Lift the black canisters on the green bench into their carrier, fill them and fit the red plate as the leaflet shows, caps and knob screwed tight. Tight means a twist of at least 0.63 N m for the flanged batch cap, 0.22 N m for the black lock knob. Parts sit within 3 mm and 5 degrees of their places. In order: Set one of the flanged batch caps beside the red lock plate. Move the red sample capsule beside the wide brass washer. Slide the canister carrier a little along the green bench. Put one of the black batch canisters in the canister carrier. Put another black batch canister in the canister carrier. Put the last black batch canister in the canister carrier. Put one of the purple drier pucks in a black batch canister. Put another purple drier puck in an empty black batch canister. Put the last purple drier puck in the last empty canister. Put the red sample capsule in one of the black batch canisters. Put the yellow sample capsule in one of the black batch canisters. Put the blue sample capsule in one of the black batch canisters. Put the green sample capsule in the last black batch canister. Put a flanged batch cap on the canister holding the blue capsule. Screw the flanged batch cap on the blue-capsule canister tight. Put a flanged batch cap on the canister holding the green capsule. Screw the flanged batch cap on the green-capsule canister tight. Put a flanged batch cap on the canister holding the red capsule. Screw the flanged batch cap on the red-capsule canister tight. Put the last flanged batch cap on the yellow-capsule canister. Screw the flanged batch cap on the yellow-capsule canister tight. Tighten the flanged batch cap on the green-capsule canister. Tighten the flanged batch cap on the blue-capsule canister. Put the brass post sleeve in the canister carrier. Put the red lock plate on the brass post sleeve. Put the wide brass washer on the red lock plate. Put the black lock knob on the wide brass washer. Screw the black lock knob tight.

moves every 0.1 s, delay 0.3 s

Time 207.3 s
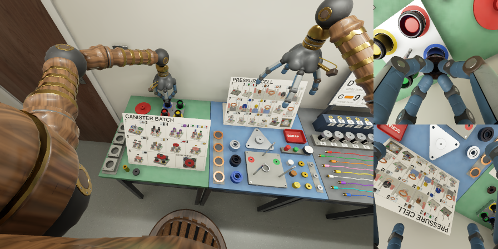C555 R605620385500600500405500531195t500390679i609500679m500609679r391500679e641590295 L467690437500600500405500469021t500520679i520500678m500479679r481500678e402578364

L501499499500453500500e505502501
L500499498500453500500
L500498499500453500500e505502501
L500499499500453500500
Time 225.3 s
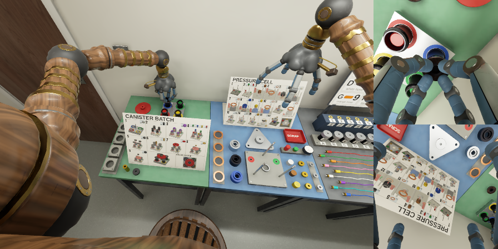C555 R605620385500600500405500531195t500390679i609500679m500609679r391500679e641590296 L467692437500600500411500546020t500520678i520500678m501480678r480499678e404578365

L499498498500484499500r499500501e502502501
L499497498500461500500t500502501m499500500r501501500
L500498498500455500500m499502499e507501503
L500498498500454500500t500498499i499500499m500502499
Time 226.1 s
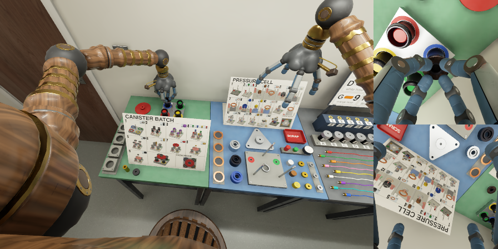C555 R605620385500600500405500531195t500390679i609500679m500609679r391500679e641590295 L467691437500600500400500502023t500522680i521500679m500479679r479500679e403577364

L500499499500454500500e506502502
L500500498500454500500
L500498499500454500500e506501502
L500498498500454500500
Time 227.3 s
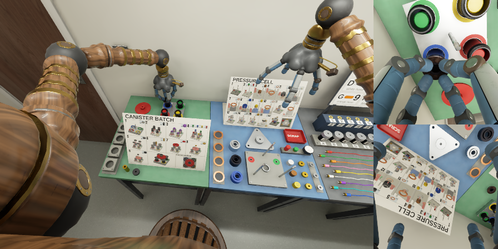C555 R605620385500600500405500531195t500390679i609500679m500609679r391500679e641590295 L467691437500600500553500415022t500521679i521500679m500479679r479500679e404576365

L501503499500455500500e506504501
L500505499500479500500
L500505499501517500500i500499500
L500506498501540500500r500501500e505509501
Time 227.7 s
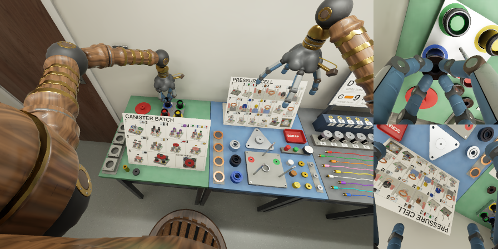C555 R605620385500600500405500531195t500390679i609500679m500609679r391500679e641590295 L467691437500600499595500470021t500521679i520501679m500480679r479499679e405576365

L500506498500547500500e507506502
L500506498500542500500e508507503
L500506498500524500500
hold
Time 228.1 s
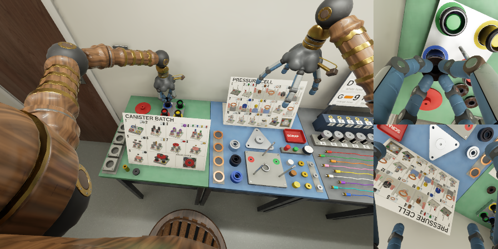C555 R605620385500600500405500531195t500390679i609500679m500609679r391500679e641590296 L467692438500600500573500432020t500520679i520499679m499480679r480501679e405576366

Li501501501
hold
L499506498500507500500r499499501
L499506498500525500500i502502501
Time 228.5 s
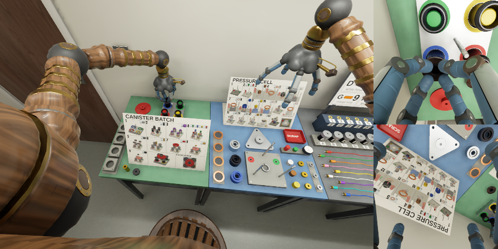C555 R605621385500600500405500531195t500390679i609500679m500609679r391500679e641591296 L467692438500600500558500419020t500520679i520499679m499480679r480501679e405577365

L500506498500541501500e506507501
L500506498500547501500m502499501e506506501
L500506498500547500500r499498501e505507501
L500506498500547500500t500502501m501498501e505507501
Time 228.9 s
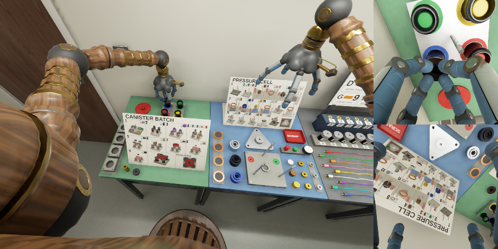C555 R605620385500600500405500531195t500390679i609500679m500609679r391500679e641591296 L467692437500600500528500404020t500520679i519499679m500480679r480501679e405577365

L500506498500548500500e505507501
L500506498500548500500i503502501e505507501
L500506498500547500500e504508500
L500506498500547500500r498498501e504508500
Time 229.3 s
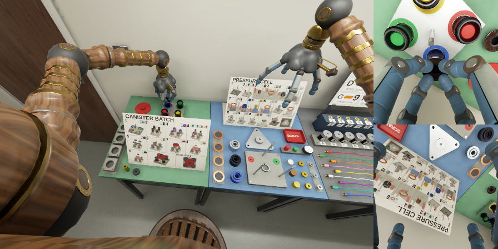C555 R605620385500600500405500531195t500390679i609500679m500609679r391500679e641590296 L467692438500600500458500409020t500520679i520500679m500481679r480501679e404577365

L500506498500548500500e505507501
L500506498500548500500m501497501e505507501
L500506498500547500500r498497501e505508501
L500506498500547499500r497497501e503508500
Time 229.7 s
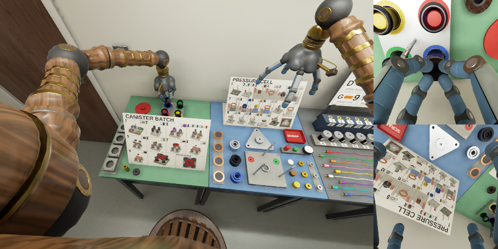C555 R605620385500600500405500531195t500390679i609500679m500609679r391500679e641591296 L467692438500600500409500459020t500520679i520500678m500480679r481500679e404578365

L500506498500548499500e504508501
L501506498500548500500e506508501
L501505498500547500500m500497502r497499501e506507501
L501503497500547500500t500502502i503501502e503505500
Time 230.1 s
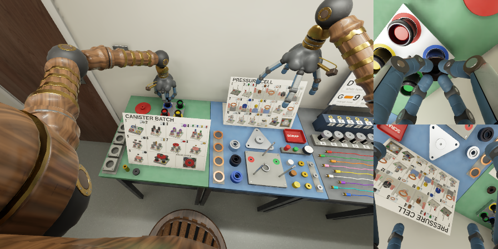C555 R605620385500600500405500531195t500390679i609500679m500609679r391500679e641590296 L467692438500600500404500529020t500520678i520500678m501480678r480499679e404578365

L500500497500523500500
L500498498500484500500r498500501
L500497498500461499500i501500501r501501500e503501501
L500498497500455499500t500501500i500499500m499499500r502502500
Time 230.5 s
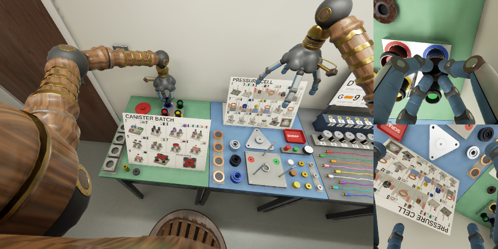C555 R605620385500600500405500531195t500390679i609500679m500609679r391500679e641590295 L467691437500600500434500575022t500520680i521501679m500479679r478498679e404578365

L500498498500454500500t500500499i499499499m499501499e506502502
L501499498500454500500t500499499i498499499m500502499
L501499499500454500500m500502499e508502503
L500500499500454500500
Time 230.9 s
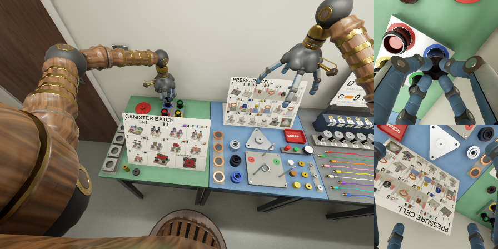C555 R605620385500600500405500531195t500390679i609500679m500609679r391500679e641590295 L467691437500600500402500520025t500522680i522501680m500478680r479500679e403577364

L500499499500454500500e506501502
L500499498500454500500
L500498499500454500500e505502501
L500498499500454500500
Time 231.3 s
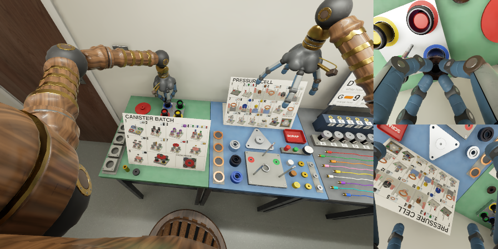C555 R605620385500600500405500531195t500390679i609500679m500609679r391500679e641591295 L467692437500600500413500450022t500521679i521500679m500479679r480500679e404577364

L501499499500454500500e507502502
L501499498500454500500
L500498499500455500500e506501502
L500499499500455500500
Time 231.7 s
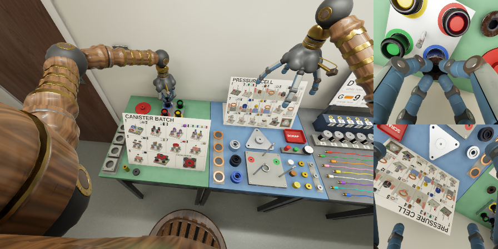C555 R605620385500600500405500531195t500390679i609500679m500609679r391500679e641590295 L467691437500600500467500406022t500521679i521500679m500479679r480500679e404577365

L500499499501454500500e507501503
L500499498501454500500
L500498499500454500500e505503501
L500500498500454500500e505502501
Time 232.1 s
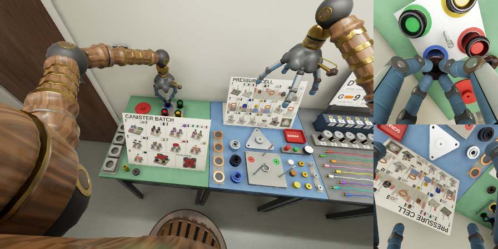C555 R605620385500600500405500531195t500390679i609500679m500609679r391500679e641590295 L467691437499600500537500407022t500521679i521500679m500479679r480500679e404576365

L500501499500454500500
L500503499500455500500e506504501
L500504498500479500500
L500505498500517500500i500499500
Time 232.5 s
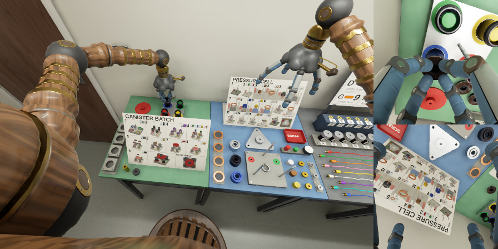C555 R605620385500600500405500531195t500390679i609500679m500609679r391500679e641590295 L467691437500600500589500454022t500521679i521500679m500479679r480500679e405576365

L500506498500540500500e506508501
L500506498500547500500r499500500e506506501
L500506498500548500500t500501500e507508502
L500506498500548500500i501501500e505509501
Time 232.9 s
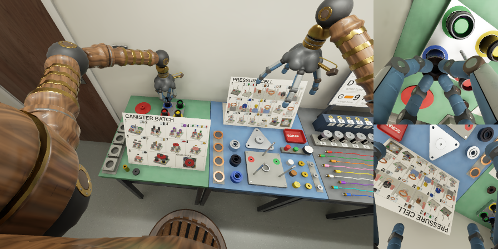C555 R605620385500600500405500531195t500390679i609500679m500609679r391500679e641590296 L467692437500600500585500447020t500520679i520499679m500480679r480500679e405576366

L500506498500548500500e505508501
L500506498500548500500e504508500
L500506498500547500500t500501501i502502501m502499501r499499501e504508500
L500506498500547500500e504508500
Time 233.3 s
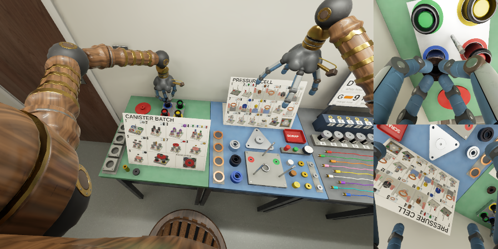C555 R605620385500600500405500531195t500390679i609500679m500609679r391500679e641590296 L467692437500600500528500404020t500520678i520499678m499480678r480501678e405576366

L500506498500548500500e504508500
L500506498500548500500r498498501e504508500
L500506498500547500500e504508500
L500506498500538500500m502499501e504507500
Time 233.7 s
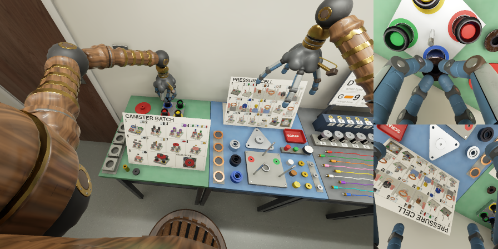C555 R605620385500600500405500531195t500390679i609500679m500609679r391500679e641590296 L467692438500600500458500409020t500520678i520500678m499480678r480501678e404577365

L500506498500520500500i502500501m503498501
Lt500502501
hold
hold
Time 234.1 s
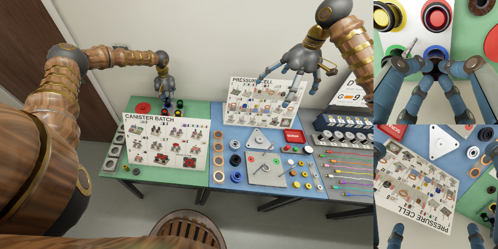C555 R605620385500600500405500531195t500390679i609500679m500609679r391500679e641590296 L467692438500600500419500442020t500520678i520500678m499480678r480500678e404577365

L501506498500521500500t500502502i502500502
L500506498500541500500m503498502r497499502e504507500
L500506498500547499500e505506501
L500507498500547500500e506507501
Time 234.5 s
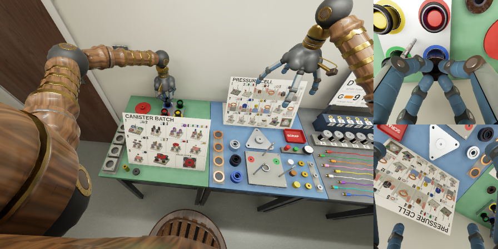C555 R605620385500600500405500531195t500390679i609500679m500609679r391500679e641590296 L467692438500600500412500453020t500520679i520501678m500480678r480500679e404578365

L500507498500547500500m501497501e504508500
L500507498500548500500e505508501
L500506498500548500500t500503501i503499501e505507501
L500504497500547499500m500497501r497500501e503506501
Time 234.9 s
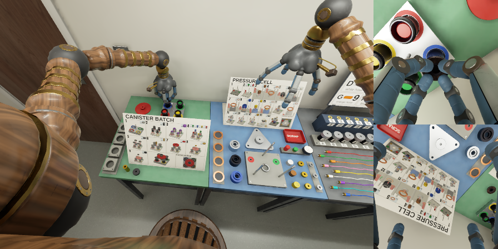C555 R605620385500600500405500531195t500390679i609500679m500609679r391500679e641591296 L467692438500600500402500522020t500520679i520500679m501481679r480499679e404578365

L500502497500535499500
L500499498500500500500
L500497498500469500500m500498501e504501501
L500497498500456500500i501500500m499500500r500501500
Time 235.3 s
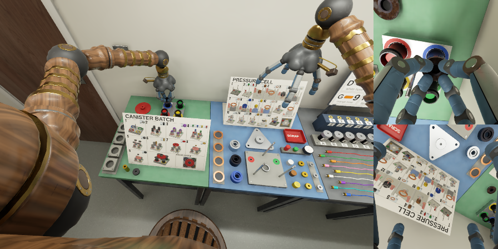C555 R605620385500600500405500531195t500390679i609500679m500609679r391500679e641590296 L467692437500600500435500576021t500520679i520500679m501479679r479500679e404578365

L500498498500454500500t500500499i499500499m499502499r502501499e506501502
L501499498500454500500t500498499i498500499
L501499499500454500500e507502502
L500499499500454500500
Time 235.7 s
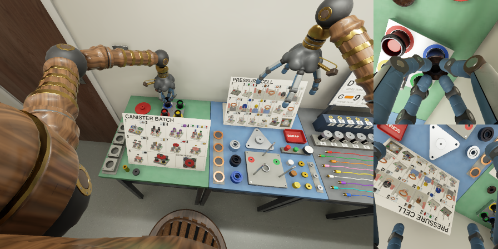C555 R605620385500600500405500531195t500390679i609500679m500609679r391500679e641590295 L467691437500600500404500527025t500522680i522500679m500478680r478500680e403577364

L500499499500454500500e506502502
L500499498500454500500
L500498498500454500500e507502503
L500499499500454500500
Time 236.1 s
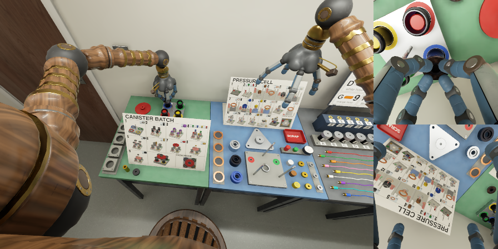C555 R605620385500600500405500531195t500390679i609500679m500609679r391500679e641591295 L467692437500600500410500457021t500520679i520500679m500479679r479500679e404577364

L501499499500454500500e507501502
L500499498500454500500
L500498499501454500500e505502502
L500499499501454500500
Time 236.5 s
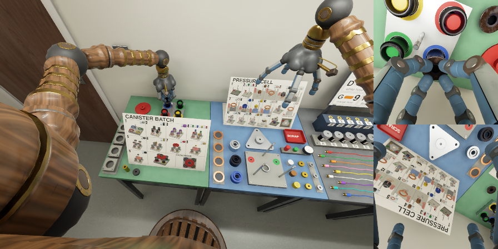C555 R605620385500600500405500531195t500390679i609500679m500609679r391500679e641591295 L467692437500600500460500408021t500520679i520500679m500479679r479500679e404576365

L500499499500455500500e507501502
L500499498500455500500
L500499499500454500500e505502501
L500499498500454500500
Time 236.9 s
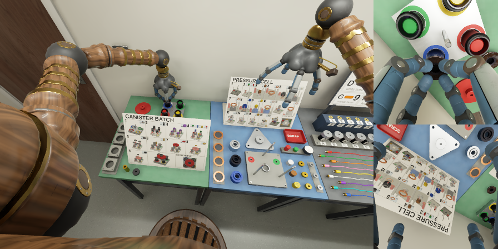C555 R605620385500600500405500531195t500390679i609500679m500609679r391500679e641591295 L467692437500600500530500405021t500520679i520500679m500479679r479500679e405576365

L500499499500454500500e505502501
L500502499500454500500
L500504499500466500500e509504503
L501505498501502500500e508505503
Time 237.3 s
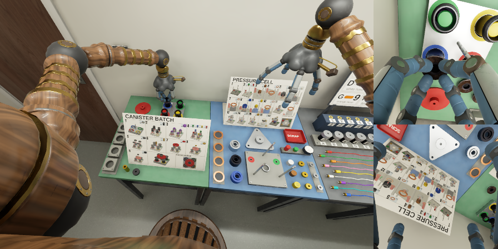C555 R605620385500600500405500531195t500390679i609500679m500609679r391500679e641590295 L467692437500600499585500448021t500520679i520500679m500479679r479500679e405575365

L501506498501534500500e505510501
L500506498500546500500e504510500
L500506498500547500500i501501501e505509501
L500506498500547500500t500502501r500499501e505509501
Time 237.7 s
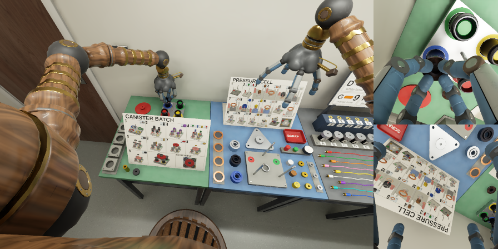C555 R605620385500600500405500531195t500390679i609500679m500609679r391500679e641591296 L467692438500600500588500452019t500519678i520499678m500480678r480500678e405576366

L500506498500548500500e505509501
L500506498500548500500i502502501m501499501e505509501
L500506498500548500500t500503501r499499501e505509501
L500506498500547500500e505508501
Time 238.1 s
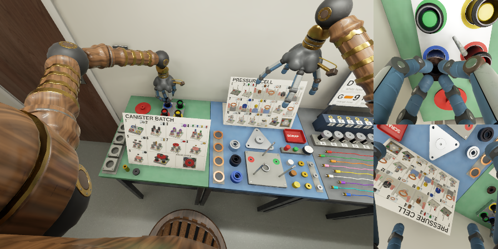C555 R605620385500600500405500531195t500390679i609500679m500609679r391500679e641590296 L467692438500600500535500406019t500519678i519499678m500480678r480500678e405576366

L500506497500547500500e505507501
L500506497500548500500m501498501r498498501e505507501
L500506497500548500500t500503502i503502501e505508501
L500506497500547500500r497498501e505509501
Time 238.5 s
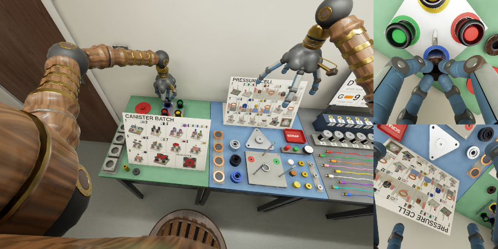C555 R605620385500600500405500531195t500390679i609500679m500609679r391500679e641590296 L467692438500600500465500406019t500520678i519500678m500481678r481501678e405577365

L500506498500547500500m501497501e506509501
L500506498500548500500i503501502e504508500
L500506498500548500500m501497502r497499502e505508501
L500506498500547500500e504508500
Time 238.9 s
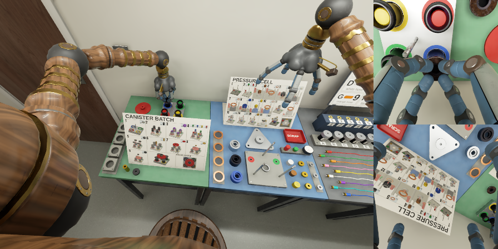C555 R605620385500600500405500531195t500390679i609500679m500609679r391500679e641591296 L467693438500600500412500452019t500520678i520501678m500481678r480500678e405578365

L500506498500547500500e503508499
L500506498500548500500t500503502e503508499
L500506498500548500500e504507500
L500504498500547500500m501496502e505505501
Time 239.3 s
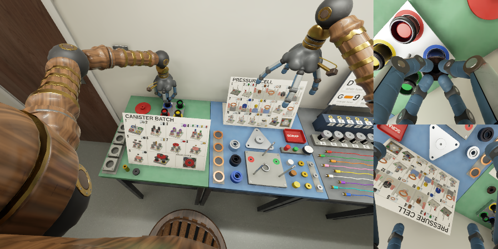C555 R605620385500600500405500531195t500390679i609500679m500609679r391500679e641590296 L467692438500600500402500522020t500520679i520501679m500481679r480500679e404578365

L500502498500541500500t500504502e503504500
L500502498500524500500r497499501
Lm501497501
L499503498t500502501i502500501
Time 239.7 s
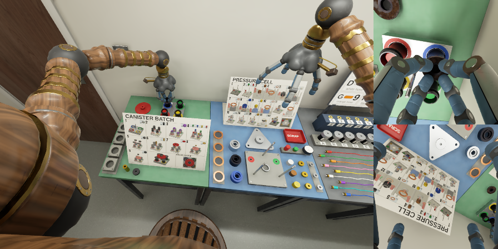C555 R605620385500600500405500531195t500390679i609500679m500609679r391500679e641590296 L467692437500600500438500578022t500521679i521500679m500480679r479500679e404578365

hold
L499502498500495500500r499500500
L499500498500477500500i501500500m501498500e503502500
L499498498500461499500t500501500m500499500
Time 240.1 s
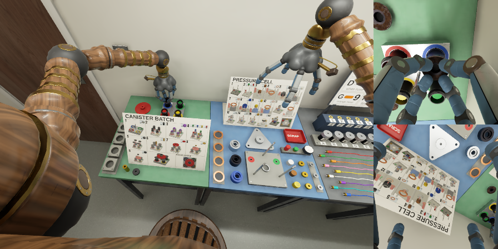C555 R605620385500600500405500531195t500390679i609500679m500609679r391500679e641590295 L467692437500600500443500582023t500521680i521500679m500479679r479499679e404578365

L500498498500455500500r501501500e506501502
L500498498500454500500t500499499i499500499m499502499r502501499
L501498498500454500500t500498499e506501502
L500499498500454500500
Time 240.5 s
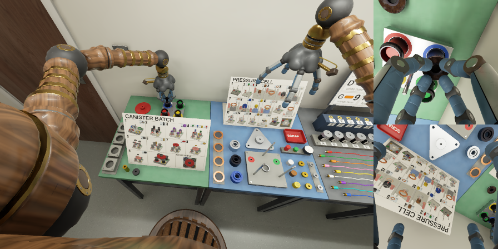C555 R605620385500600500405500531195t500390679i609500679m500609679r391500679e641590295 L467692437500600500410500543025t500522680i522500680m501477680r478499679e404578364

L501498499500455500500e506502502
L500499499500454500500m500501500
L500499499500454500500e508501503
L500499499500454500500
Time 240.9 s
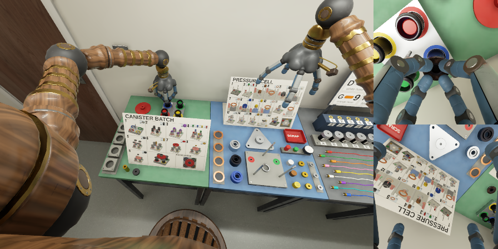C555 R605620385500600500405500531195t500390679i609500679m500609679r391500679e641590295 L467691437500600500403500474022t500521679i521501679m500479679r479500679e404577364

L500498499500454500500e505502501
L500499498500454500500
L500499499500454500500e505501501
L500499499500454500500
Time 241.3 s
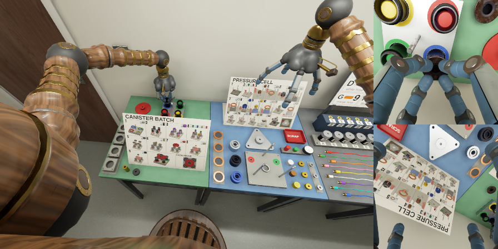C555 R605620385500600500405500531195t500390679i609500679m500609679r391500679e641590295 L467692437500600500445500417021t500520679i521501679m500480679r479500679e404576365

L500499499501455500500e507501503
L500499498501455500500
L500498498500454500500e506501502
L500499498500454500500
